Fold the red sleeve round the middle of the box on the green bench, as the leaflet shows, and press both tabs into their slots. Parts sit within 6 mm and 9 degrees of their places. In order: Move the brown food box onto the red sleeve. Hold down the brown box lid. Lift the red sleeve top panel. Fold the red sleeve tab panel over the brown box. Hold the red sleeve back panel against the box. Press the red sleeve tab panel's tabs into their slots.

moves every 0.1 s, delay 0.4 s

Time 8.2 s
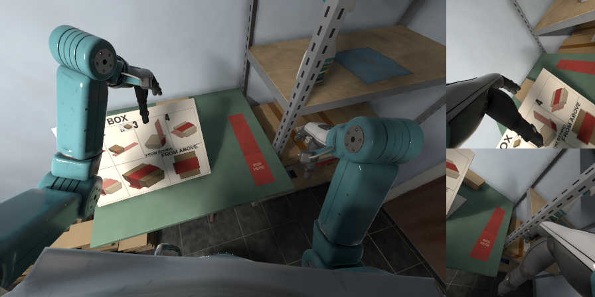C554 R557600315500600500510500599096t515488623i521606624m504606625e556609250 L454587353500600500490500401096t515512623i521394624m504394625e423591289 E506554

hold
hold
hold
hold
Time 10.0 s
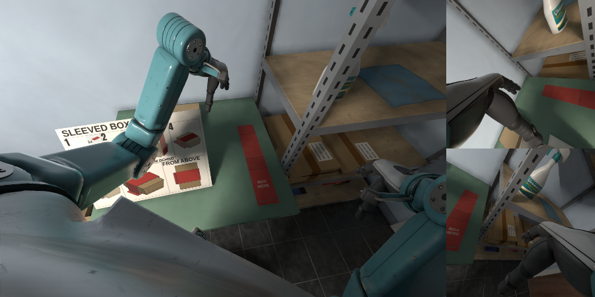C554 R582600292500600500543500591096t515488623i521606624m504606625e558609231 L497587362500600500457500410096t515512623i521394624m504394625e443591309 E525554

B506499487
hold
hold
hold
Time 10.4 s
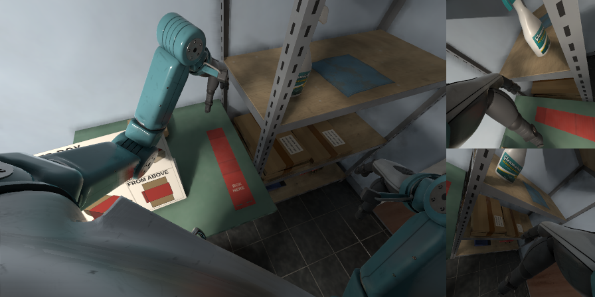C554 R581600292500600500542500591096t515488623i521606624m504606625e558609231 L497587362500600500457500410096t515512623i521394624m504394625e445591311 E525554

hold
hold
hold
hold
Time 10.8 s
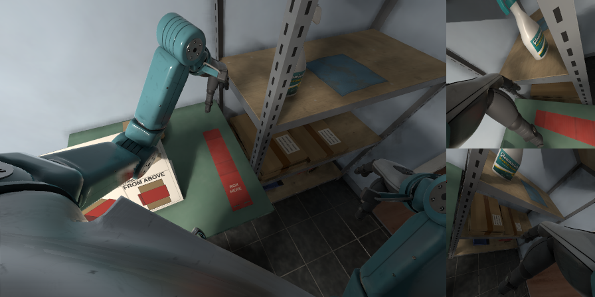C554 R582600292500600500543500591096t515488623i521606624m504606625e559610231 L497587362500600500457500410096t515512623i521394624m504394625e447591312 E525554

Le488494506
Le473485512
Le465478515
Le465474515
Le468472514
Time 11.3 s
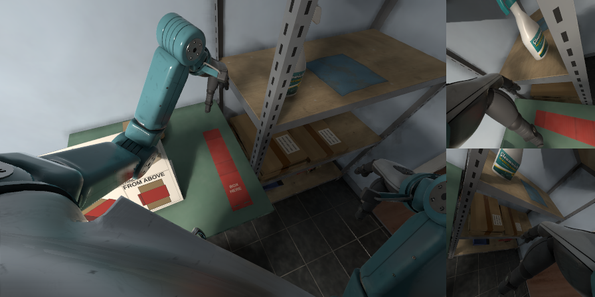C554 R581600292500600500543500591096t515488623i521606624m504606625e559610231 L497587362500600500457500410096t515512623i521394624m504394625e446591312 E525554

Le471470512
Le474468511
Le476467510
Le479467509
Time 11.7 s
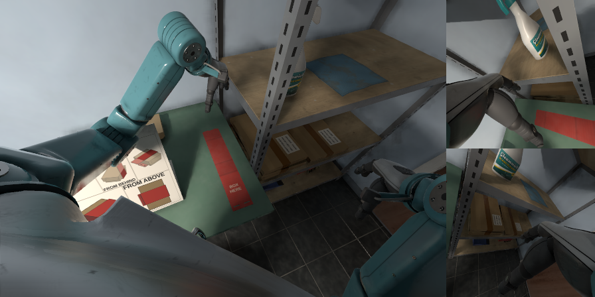C554 R582600292500600500543500591096t515488623i521606624m504606625e559610231 L497587362499600500457500409096t515512623i521394624m504394625e434583318 E525554

Le483467507
Le486467506
Le488467505
Le490469504
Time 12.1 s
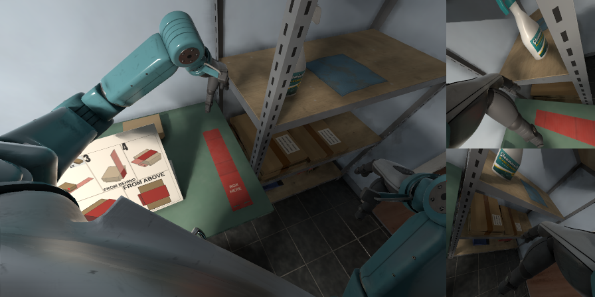C554 R581600292500600500543500591096t515488623i521606624m504606625e559610231 L497587362499600500458500409096t515512623i521394624m504394625e422570323 E525554

Le493470503
Le495471502
Le496471502
Le498471501
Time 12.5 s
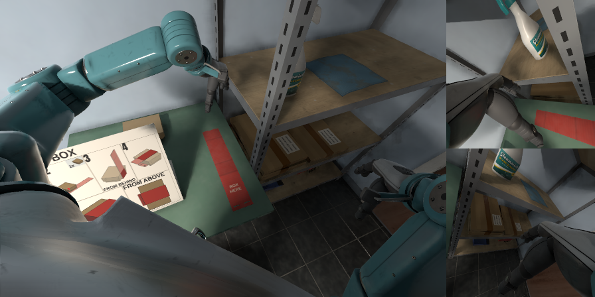C554 R581600292500600500543500591096t515488623i521606624m504606625e559610231 L497587362500600500457500409096t515512623i521394624m504394625e416556325 E525554

Le498472500
Le500477500
hold
hold
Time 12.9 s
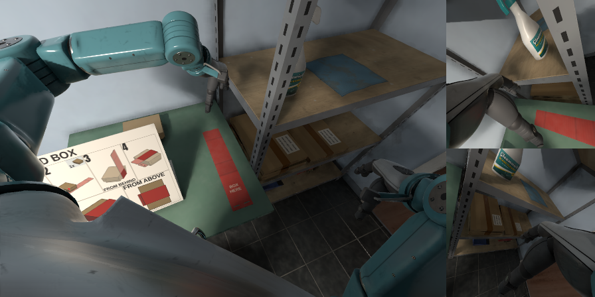C554 R581600292500600500543500591096t515488623i521606624m504606625e559609231 L497587362500600500457500409096t515512623i521394624m504394625e414540327 E525554

hold
hold
Li500499500
Lt500505498i500493497m500497498
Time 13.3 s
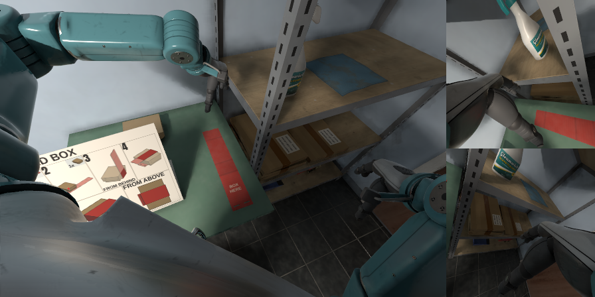C554 R581600292500600500543500591096t515488623i521606624m504606625e559609231 L497587362500600500458500409096t515512623i521394624m504394625e413534327 E525554

Lt500513494i500486493m500489494
Lt500519488i500480486m500485490
Lt500519486i500481485m500480486
Lt498512490m500486489
Lt499506494m500491493
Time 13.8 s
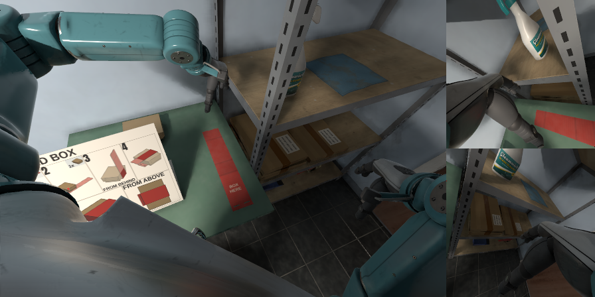C554 R581600292500600500543500591096t515488623i521606624m504606625e559609231 L497587362500600500457500410096t515514622i521392623m504392624e413534327 E525554

Lt500502497
Li500499499
L497501502500499500500t501499500i500501500m500501500
L490504506500497500500
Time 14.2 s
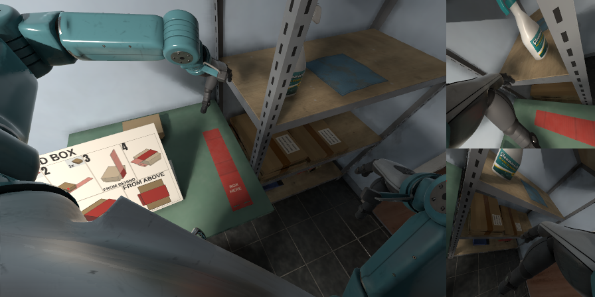C554 R581600292500600500543500591096t515488623i521606624m504606625e559609231 L497587362500600500457500410096t514535608i521372608m504372610e413534327 E525554

L481507513500495500500
L471511521500493500500
L462514526500491500500
L457516529500489500500e481504488
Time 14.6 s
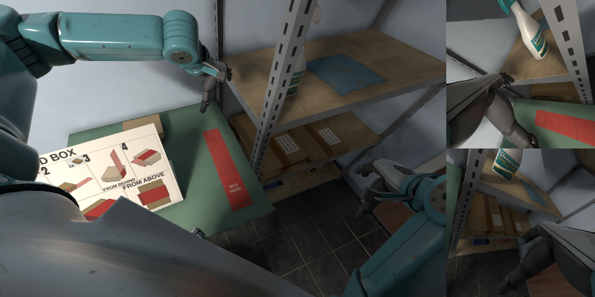C554 R581600292500600500543500591096t515488623i521606624m504606625e559609231 L496587362500600500458500409096t515536607i521371607m504370609e413534326 E525554

L455517529500489500500e482503488
L455517528500489500500e485504489
L456518526500488500500e488505491
L456518524501488500500
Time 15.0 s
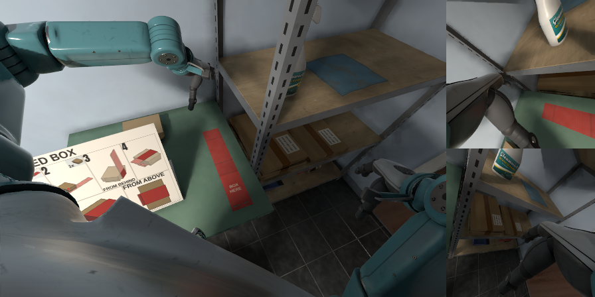C554 R581600292500600500543500591096t515488623i521606624m504606625e559609231 L482592372500600500469500405096t515535607i521372608m504371609e407537323 E525554

L456520520501489500500
L457522516501489500500
L458525513500489501500
L459526511500488501500
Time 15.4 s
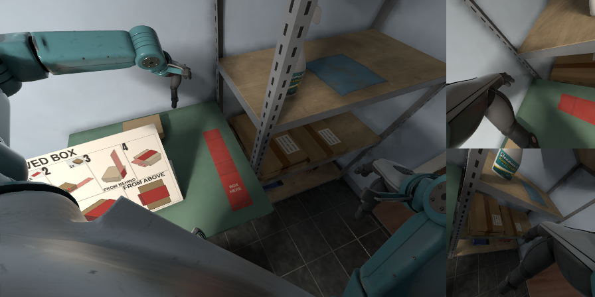C554 R581600292500600500543500591096t515488623i521606624m504606625e559609231 L461601385500600500488500401096t515535607i521372608m504371609e399539318 E525554

L460527509500489500500
L459528505501489500500
L459529500501489500500
L464530497500490500500
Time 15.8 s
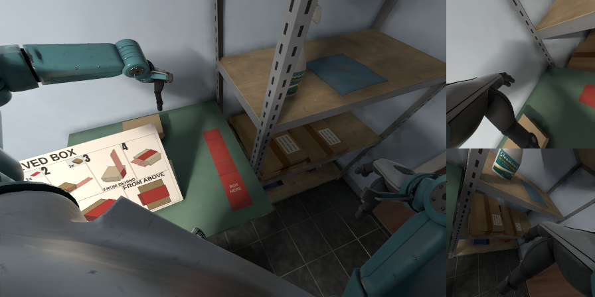C554 R581600292500600500543500591096t515488623i521606624m504606625e559609231 L445609390500600500502500400096t515535607i521372608m504371609e396541315 E525554

L467530497500490500500
L467530498500490500500e500505499
L468529497500491500500e501505500
L473525497501492500500e502506500
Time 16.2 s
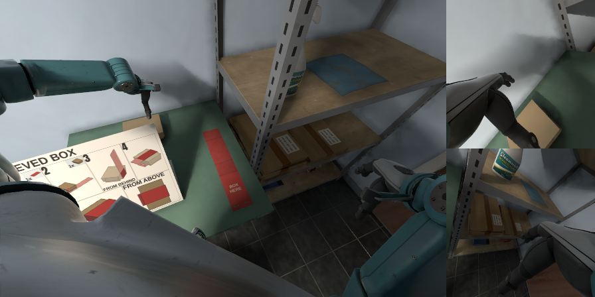C554 R581600292500600500543500591096t515488623i521606624m504606625e559609231 L428622392500600500518500402096t515535607i521372608m504371609e394544312 E525554

L480519497500494501500
L490509499
L498503500
L500500500
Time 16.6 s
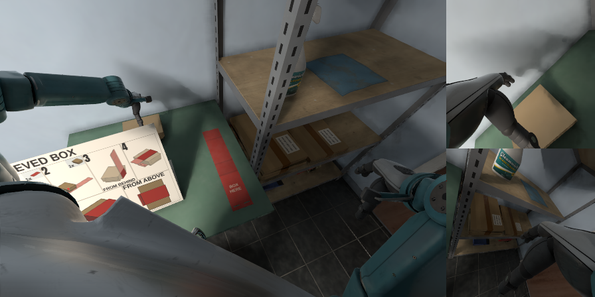C554 R581600292500600500543500591096t515488623i521606624m504606625e559610231 L414634390500600500532500405096t515535607i521372608m504371609e394547312 E525554

hold
hold
L500506500
L501514500
L501520500
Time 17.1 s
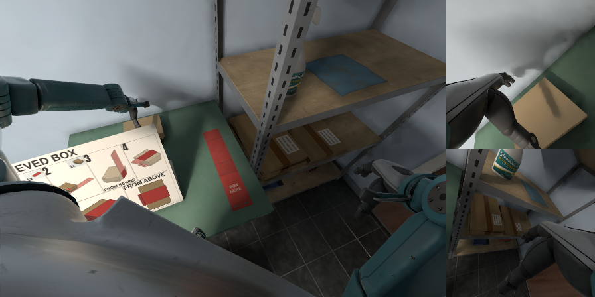C554 R582601292500600500543500591096t515488623i521606624m504606625e559610230 L410639390500600500535500406096t515535607i521372608m504371609e394549312 E525554

L500522500501500499500
L499522499
L501520500
L501515500
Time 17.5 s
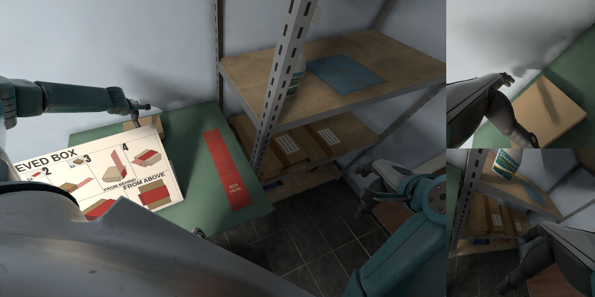C554 R582600292500600500543500591096t515488623i521606624m504606625e559610230 L411642390500600500535500406096t515535607i521372608m504371609e395551313 E525554

L501510500
hold
hold
hold
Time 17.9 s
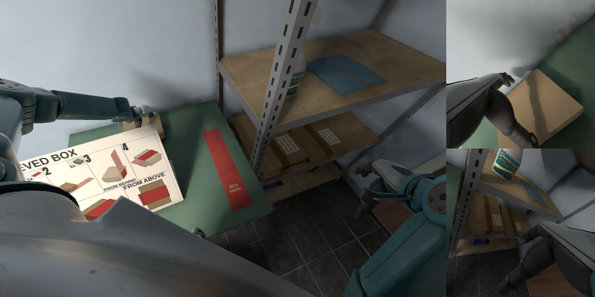C554 R582601292500600500543500591096t515488623i521606624m504606625e559610230 L411652390500600500535500406096t515535607i521372608m504371609e400556315 E525554

hold
Lt500499502i500501502m500502502
Lt500493507i500507507m500508507
Lt500489509i500510509m500511510
Lt500489508i500513509m500512509
Lt500492505i500513509m500512508
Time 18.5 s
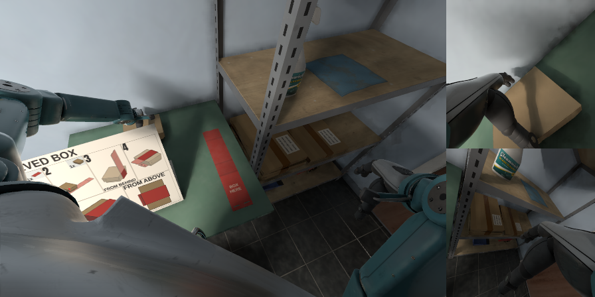C554 R582601292500600500543500591096t515488623i521606624m504606625e559610230 L411653390500600500535500406096t515535607i521372608m504371609e400557315 E525554

Lt500501501i500505504m500513507
Lt500505496i500503501m500500499
Lt500499499i500505500m500498497
Lt500490503i500506501m500497497
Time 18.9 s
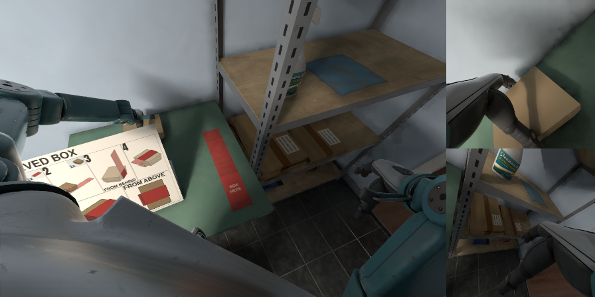C554 R582601292500600500543500591096t515488623i521606624m504606625e559610230 L411653390500600500535500406096t515526616i521382617m504383619e400557315 E525554

Lt500490504i500508502m500503500
L499499500t500492504i500510505m500507503
L499494500t500493503i499514506m500508503
L500489500m500507503
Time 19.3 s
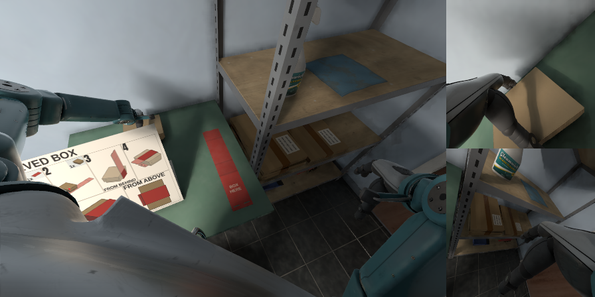C554 R582601292500600500543500591096t515488623i521606624m504606625e559610230 L411653390500600500535500406096t516528614i521386619m504386620e400557315 E525554

L501481500t498493503m500505502
L501477499i499513504
L500484499
hold
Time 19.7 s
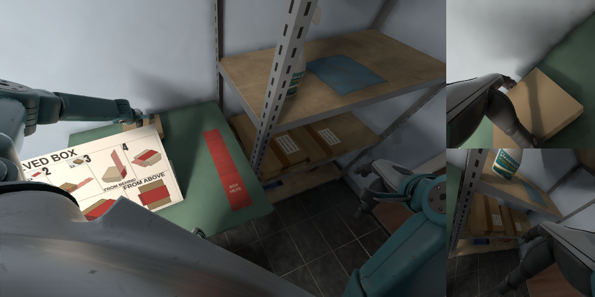C554 R582601292500600500543500591096t515488623i521606624m504606625e559610230 L411651390500600500535500406096t517523617i521386619m504388621e400556315 E525554

hold
Lt499494502i500513505
L503499501
L514498505i499514505
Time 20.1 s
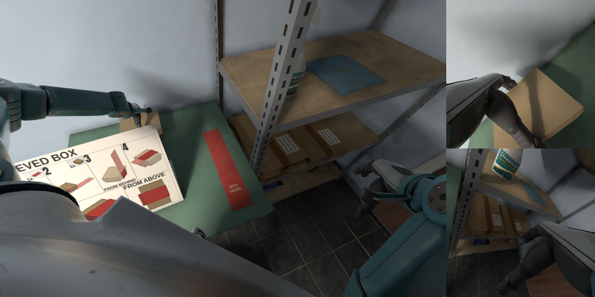C554 R582600292500600500543500591096t515488623i521606624m504606625e559610230 L411644390500600500535500406096t516523617i521386619m504388622e396552313 E525554

L527496511e514501513
L539494516e521501518
L547492518
L552492518
L553492517
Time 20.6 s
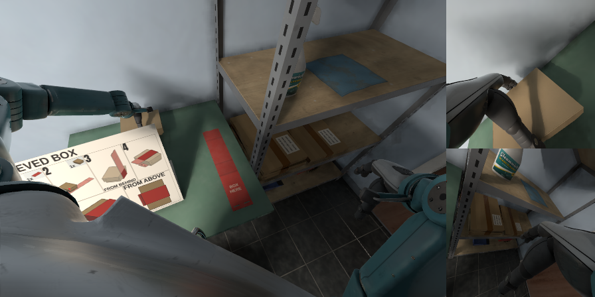C554 R582600292500600500543500591096t515488623i521606624m504606625e559610230 L413644391500600500535500406096t515523617i522386619m504388622e397553314 E525554

L553493513
L552494508t499495501i499515505m501505501
L553496499e531502513
L554497490e528501510
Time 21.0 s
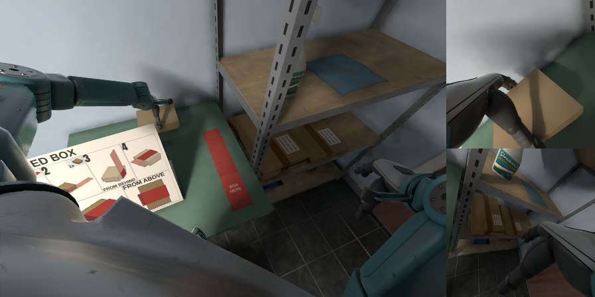C554 R581600292500600500543500591096t515488623i521606624m504606625e559609231 L432641398501600500535500406096t516523617i521386619m504388622e407553321 E525554

L551498479e521501507
L546498470t497497501e514501504
L538499462e507501502
L532500456e503502501
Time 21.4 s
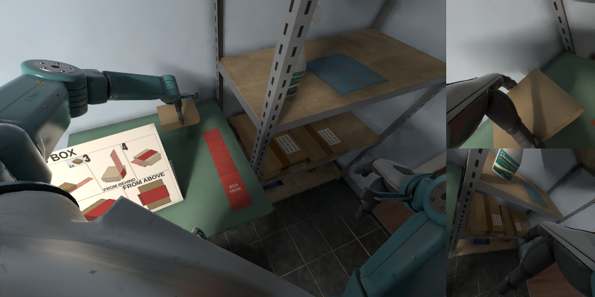C554 R581600292500600500543500591096t515488623i521606624m504606625e559610231 L454638401500600500535500406096t516522617i521386619m504388622e421555328 E525554

L526502453e502503500
L524501452
L525501451499501500500
L526502449i500516505
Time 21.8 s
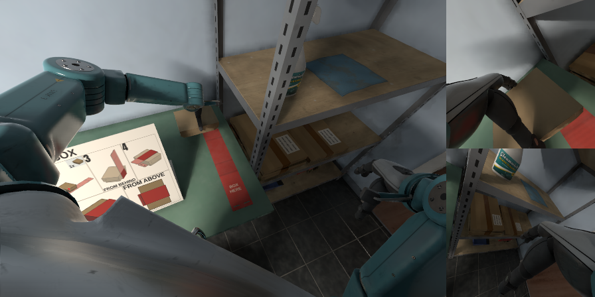C554 R581600292500600500543500591096t515488623i521606624m504606625e559610231 L474637389500600501535501406096t516522617i521386619m504387622e428556330 E525554

L524503449e516509501
L521504450e518510501
L521506451e521513499
L522507453e525516497
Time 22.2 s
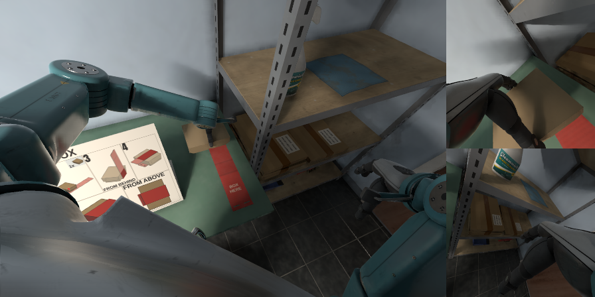C554 R581600292500600500543500591096t515488623i521606624m504606625e559610231 L485638368501600501535501406096t515523617i521386619m504387622e429558330 E525554

L525506458e529516496
L527506461e532517495
L528507464e533517493
L526510468t500497501i498516505e532517491
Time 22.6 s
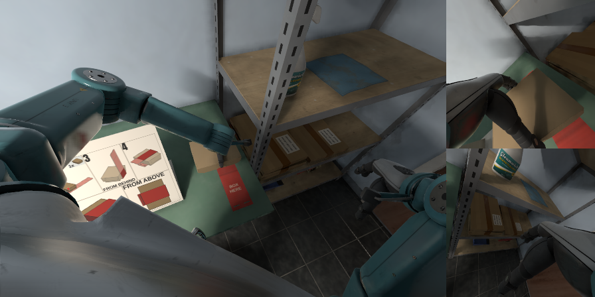C554 R581600292500600500543500591096t515488623i521606624m504606625e559609231 L496640344501600501535500406096t515523617i522386620m505388622e439564329 E525554

L520514476
L513516484
L507510492
hold
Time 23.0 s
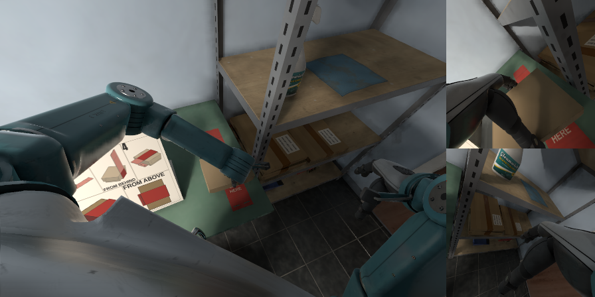C554 R581600292500600500543500591096t515488623i521606624m504606625e559610231 L506642330500600500535500406096t515523617i522386620m505388622e450570327 E525554

L500500501
hold
hold
hold
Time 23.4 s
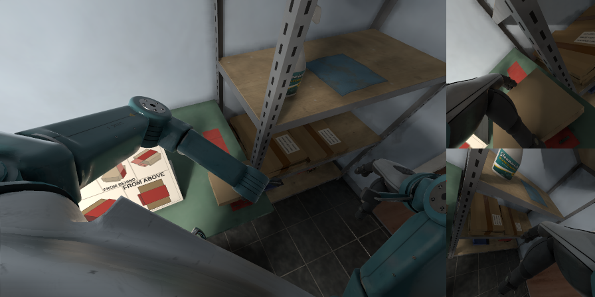C554 R581600292500600500543500591096t515488623i521606624m504606625e559609231 L512647322500600500535500406096t516523617i521386620m504388622e458575324 E525554

L499503501501501499500
L499506502502501498500
L499509501502501498500
L500509501
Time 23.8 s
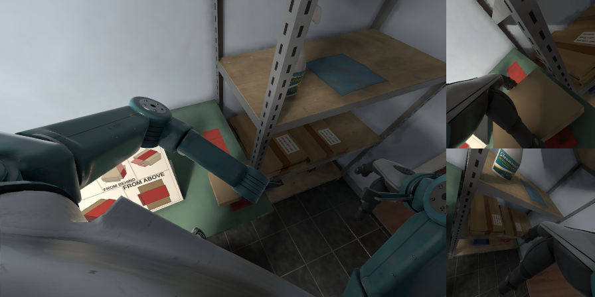C554 R581600292500600500543500591096t515488623i521606624m504606625e559609231 L512647322500600500534500406096t516523617i521386620m504388622e458575324 E525554

L500507501
L501505500t498496501i500516505
hold
L500501500
